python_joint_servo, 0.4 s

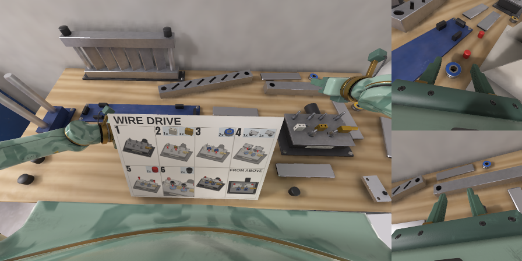R joints 34 73 -42 107 44 -44 -119, 564 -425 179, 82 0 -58, 0 -100 0, 42. L joints 39 66 -75 107 -48 14 -90, 426 201 54, 44 -75 -50, -86 -50 0, 60. Torso joints 353. Base. Camera 127 2 573, 50 2 -87, 3 -100 0
right.servo_j([0.599, 1.269, -0.735, 1.866, 0.767, -0.774, -2.070])
right.gripper.move(0.042)
left.servo_j([0.681, 1.157, -1.303, 1.859, -0.835, 0.242, -1.576])
left.gripper.move(0.060)
torso.move(0.353)
base.move(0.000, 0.000, 0.000)

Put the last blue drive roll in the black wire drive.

left.servo_j([0.612, 1.064, -1.249, 1.751, -0.829, 0.270, -1.653])
